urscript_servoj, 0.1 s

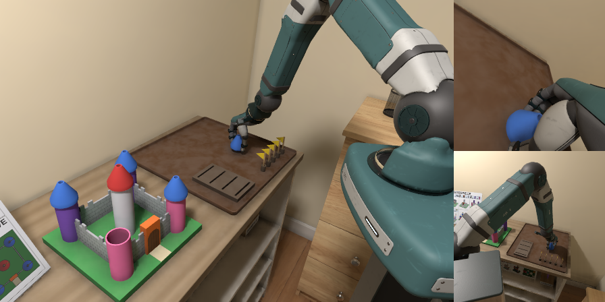R joints 63 52 109 -18 -2, 326 -488 33, -2 -1 -100, 48 -88 0, 47, tips 15 15 124, 21 77 125, 4 77 126. Torso joints 741. Base. Camera 402 454 557, -4 -86 -51, -100 -1 9
servoj([1.0963, 0.9061, 1.8995, -0.3090, -0.0290])
rq_move(129)
set_thumb([0.015, 0.015, 0.124])
set_index([0.021, 0.077, 0.125])
set_middle([0.004, 0.077, 0.126])
set_torso([0.741])
set_base([0.000, 0.000, 0.0000])

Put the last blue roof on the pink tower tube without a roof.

servoj([1.0968, 0.8568, 1.9194, -0.2799, -0.0294])
rq_move(170)
set_thumb([0.015, 0.021, 0.124])
set_index([0.021, 0.074, 0.125])
set_middle([0.004, 0.075, 0.125])
set_base([0.000, 0.000, -0.0004])
